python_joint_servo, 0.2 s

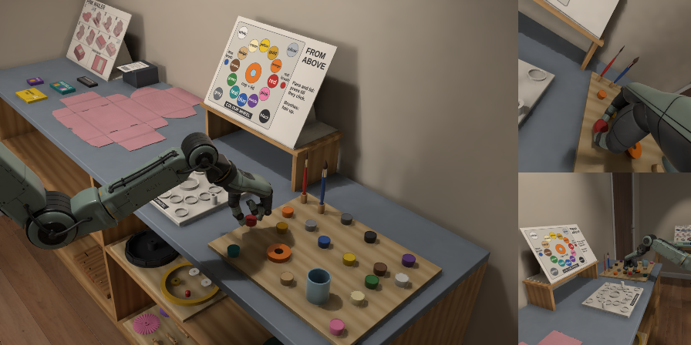R joints 28 22 92 2 -75 -3, 666 -277 56, 4 -1 -100, 91 -42 4, 13, tips 20 34 149, 20 79 150, 8 52 88, -13 48 78. Torso joints 560. Base. Camera -131 -1004 831, 64 57 -51, 67 -74 2
arm.servo_j([0.482, 0.393, 1.609, 0.033, -1.317, -0.044])
arm.gripper.move(0.013)
arm.move_thumb(0.020, 0.034, 0.149)
arm.move_index(0.020, 0.079, 0.150)
arm.move_middle(0.008, 0.052, 0.088)
arm.move_ring(-0.013, 0.048, 0.078)
torso.move(0.560)
base.move(0.000, 0.000, 0.000)

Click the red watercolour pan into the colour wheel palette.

arm.servo_j([0.481, 0.420, 1.655, 0.031, -1.394, -0.041])
arm.gripper.move(0.000)
arm.move_thumb(0.021, 0.050, 0.144)
arm.move_index(0.022, 0.064, 0.145)
arm.move_middle(0.008, 0.052, 0.084)
arm.move_ring(-0.013, 0.048, 0.074)
